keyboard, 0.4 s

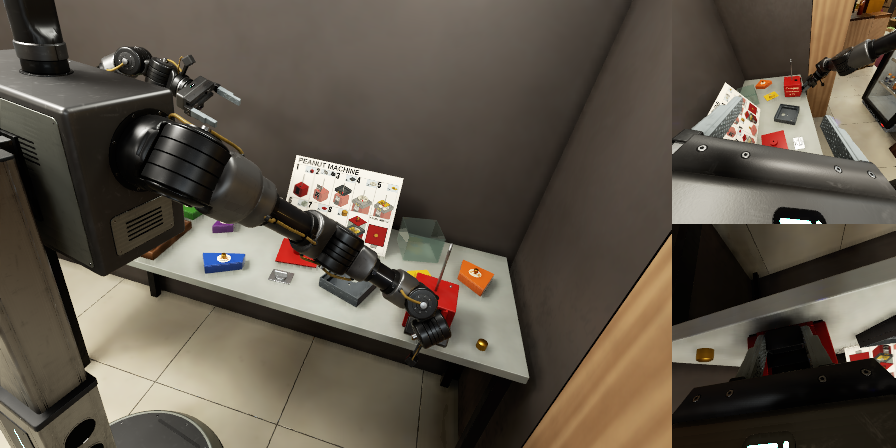R 355 808 774, 23 74 63, -94 0 34, 47. L -274 342 1100, 91 31 -26, -36 31 -88, 110. Base. Camera 841, 7 52 85, 99 -13 0

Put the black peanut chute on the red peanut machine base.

R> z15
